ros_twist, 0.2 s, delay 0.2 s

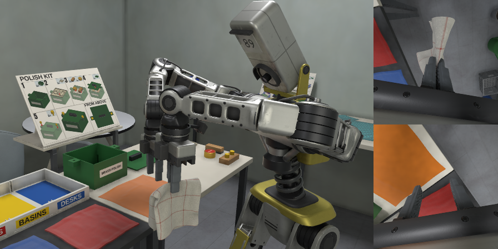R 395 -173 147, 0 1 -100, 0 100 1, 50. L 477 98 237, 0 0 -100, 1 100 0, 3. Base. Camera 858 771 610, -50 -82 -27, -86 51 4

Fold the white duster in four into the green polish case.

right_twist: {linear: {x: 0.000, y: 0.000, z: 0.000}, angular: {x: 0.00, y: 0.00, z: 0.00}}
right_gripper: {position: 0.050}
left_twist: {linear: {x: 0.000, y: 0.000, z: 0.000}, angular: {x: 0.00, y: 0.00, z: 0.00}}
left_gripper: {position: 0.000}
cmd_vel: {linear: {x: -0.012, y: 0.000}, angular: {z: -0.08}}
